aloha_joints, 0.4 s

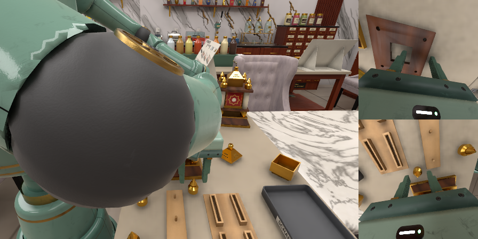R joints 63 22 -94 93 -146 92 138, 389 -71 48, -1 0 -100, -100 0 1, 44. L joints 51 41 -77 87 84 -87 69, 433 244 16, 0 0 -100, 7 100 0, 59. Torso joints 456. Base. Camera 325 -437 386, 7 89 -44, 100 -7 2
[0.883, 0.718, -1.344, 1.525, 1.474, -1.523, 1.201, 0.54, 1.094, 0.390, -1.642, 1.626, -2.549, 1.602, 2.407, 0.40, 0.456, 0.000, 0.000, 0.000]

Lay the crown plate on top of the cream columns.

[0.878, 0.714, -1.344, 1.516, 1.467, -1.515, 1.194, 0.54, 1.075, 0.383, -1.643, 1.596, -2.554, 1.579, 2.402, 0.40, 0.456, 0.000, 0.000, 0.000]
